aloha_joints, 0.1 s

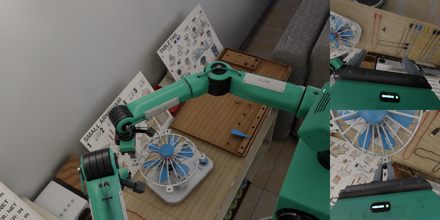R joints 94 -1 -89 57 -87 92 -152, 684 84 235, 0 0 -100, -50 87 0, 13. L joints 106 56 -76 100 105 -115 49, 537 335 428, 0 0 -100, 0 100 0, 110. Torso joints 604. Base. Camera 140 598 1322, 37 -53 -76, -87 -47 -10
[1.858, 0.978, -1.323, 1.751, 1.836, -2.011, 0.854, 1.00, 1.634, -0.020, -1.558, 0.998, -1.525, 1.613, -2.645, 0.12, 0.604, 0.000, 0.000, 0.000]

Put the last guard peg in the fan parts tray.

[1.858, 0.979, -1.323, 1.752, 1.836, -2.011, 0.854, 1.00, 1.640, -0.022, -1.555, 0.994, -1.521, 1.619, -2.646, 0.00, 0.604, 0.000, 0.000, 0.000]
